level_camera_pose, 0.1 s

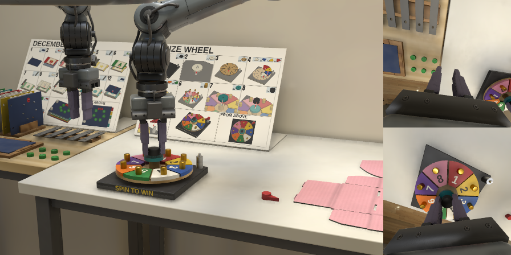R -88 342 1165, 0 100 0, 98 0 18, 27. L -292 309 1372, 0 100 0, 91 0 -41, 29. Base. Camera 421, 0 24 97, 100 1 0
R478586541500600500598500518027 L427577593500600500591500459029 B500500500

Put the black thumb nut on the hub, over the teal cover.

R478586541500600500595500470000
